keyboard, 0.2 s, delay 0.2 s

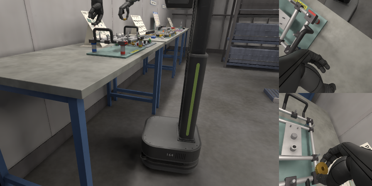R -115 0 1445, 1 100 1, -86 1 -51, 22, tips 12 22 104, 21 57 105, 5 56 105, -9 36 47, -18 35 43. L -229 11 918, -40 69 -60, -21 -71 -68, 32, tips 12 -17 104, 20 -61 106, 5 -62 105, -8 -34 55, -18 -33 50. Base. Camera 1071, 1 39 92, 100 -3 0

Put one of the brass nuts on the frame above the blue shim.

R> a24 s41 q1 x15 L> x1
